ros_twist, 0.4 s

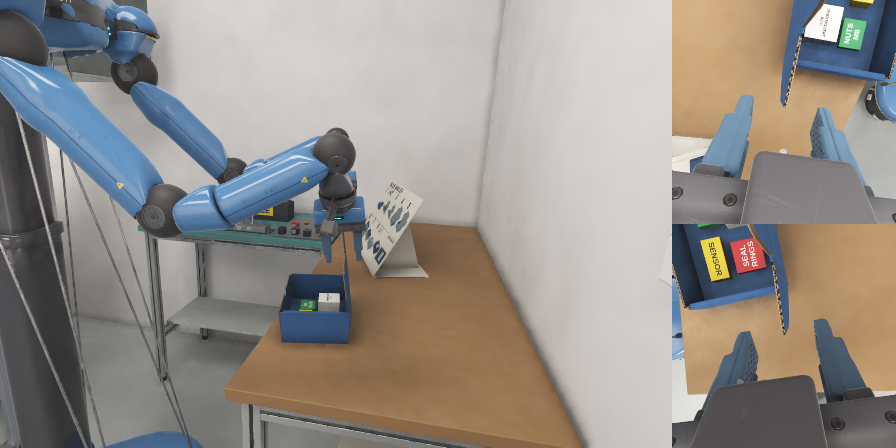R 650 -141 241, 11 37 -92, 99 -2 11, 50. L 650 213 240, 11 -37 -92, -99 -2 -12, 50. Base. Camera 636 -928 507, 0 97 -25, 100 1 3

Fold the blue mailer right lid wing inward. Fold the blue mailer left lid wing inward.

right_twist: {linear: {x: 0.013, y: 0.033, z: -0.084}, angular: {x: 0.02, y: -0.03, z: -0.12}}
right_gripper: {position: 0.024}
left_twist: {linear: {x: 0.012, y: -0.039, z: -0.082}, angular: {x: 0.00, y: 0.00, z: 0.00}}
left_gripper: {position: 0.024}
cmd_vel: {linear: {x: 0.000, y: 0.000}, angular: {z: 0.000}}
